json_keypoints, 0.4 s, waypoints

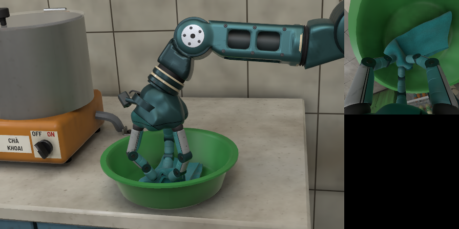R 594 67 59, 0 1 -100, -86 -50 0, 25, tips 0 -22 151, 17 10 151, -18 10 151. Camera 374 821 449, 24 -91 -34, -97 -23 -7
{"arm": {"points": [594.8, 66.3, 179.2, 614.0, 78.3, 59.2, 574.8, 55.6, 59.2], "thumb": [0.0, -22.2, 151.1], "index": [17.3, 10.0, 150.8], "middle": [-17.9, 10.4, 150.9]}}

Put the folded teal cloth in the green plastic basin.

{"arm": {"points": [595.3, 53.5, 242.0, 620.8, 69.2, 122.0, 569.0, 39.1, 122.0], "thumb": [0.0, -28.9, 151.8], "index": [25.0, 14.4, 152.1], "middle": [-25.7, 14.8, 152.3]}}
